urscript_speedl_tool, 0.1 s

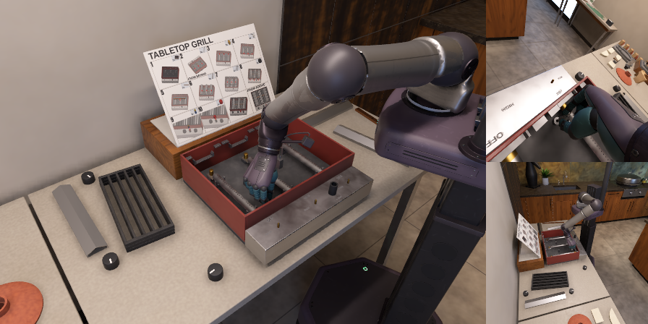R 71 746 741, 11 99 3, -49 8 -87, 2, tips 15 33 124, 16 56 126, 7 44 67, -10 41 60, -21 41 54. Base. Camera 833, 0 64 77, 100 -1 0

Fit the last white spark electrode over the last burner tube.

speedl(in_tool([-0.002, 0.000, 0.016, -0.08, 0.07, 0.03]), a=5)
rq_move(254)
set_thumb([0.000, 0.000, 0.000])
set_index([0.000, 0.000, 0.000])
set_middle([0.000, 0.000, 0.000])
set_ring([0.000, 0.000, 0.000])
set_little([0.000, 0.000, 0.000])
set_base([0.000, 0.000, 0.00])
